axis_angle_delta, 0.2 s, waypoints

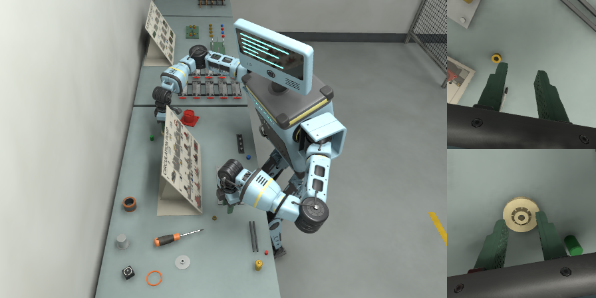R 501 -365 38, 0 0 -100, 51 86 0, 34. L 447 267 122, 0 0 -100, 0 100 0, 34. Base. Camera 852 988 1260, -33 -63 -70, -91 42 4

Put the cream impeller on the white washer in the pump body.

right position: 0.1 0.0 -1.3; rotation: 0.33 0.61 -0.72 0.1; gripper: 2.5
left position: 0.0 0.0 0.0; rotation: 0.45 0.89 -0.03 0.1
base: 0.0 0.0 0.0
